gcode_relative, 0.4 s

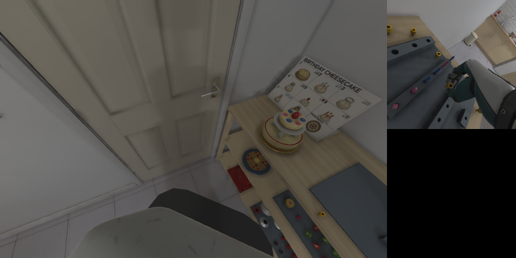R 257 -759 64, 0 0 -100, -47 -88 0, 9, tips 15 33 124, 24 55 125, 7 58 125, -10 40 64, -21 39 57. Base. Camera 59 19 696, 55 22 -80, 37 -93 0

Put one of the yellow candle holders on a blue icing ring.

G91 G1 X41.0 Y51.3 Z22.8 A-0.3 B0.0 C8.1 S0.0
M100 (middle) -0.9 -0.8 -0.1
M100 (ring) 0.1 -0.1 -2.9
M100 (little) 0.1 1.2 -2.6
